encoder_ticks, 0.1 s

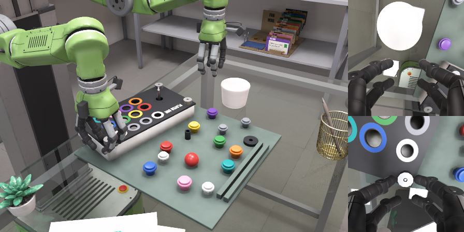R joints -4 -42 89 57 49 -132 46, 419 -173 67, -1 0 -100, 99 11 -1, 28, tips 19 -23 146, 18 21 146, -18 17 145, -18 -15 144. L joints 4 -18 84 45 122 145 -143, 495 229 119, 0 0 -100, 16 -99 0, 40, tips 19 28 147, 18 -28 147, -18 -28 147, -18 28 147. Torso joints 654. Base. Camera 912 -600 551, -47 69 -55, 84 55 -2
2003,1572,3060,2701,2603,541,2576,28,19,-23,146,18,21,146,-18,17,145,-18,-15,144,2096,1846,2999,2564,3440,3694,424,40,19,28,147,18,-28,147,-18,-28,147,-18,28,147,654,0,0,2048

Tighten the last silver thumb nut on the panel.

2003,1573,3059,2701,2603,541,2571,31,19,-24,146,18,23,147,-18,23,146,-18,-21,146,2096,1847,2999,2564,3440,3694,425,40,19,28,147,18,-28,147,-18,-27,147,-18,28,147,654,0,0,2048
